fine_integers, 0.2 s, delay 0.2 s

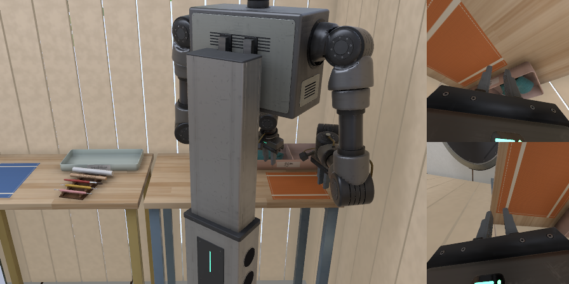R 317 -150 874, 12 2 -99, 49 87 8, 23. L 341 91 890, 26 6 -96, 15 98 11, 26. Base. Camera -948 -601 1600, 73 55 -40, 60 -80 0
31725,-15037,87375,7782,29268,746,2282,34062,9063,89034,2351,28713,1244,2621,0,0,0

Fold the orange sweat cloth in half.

31986,-14679,85854,11463,28693,605,2282,26126,3325,86704,9779,28625,911,2621,-2,0,3
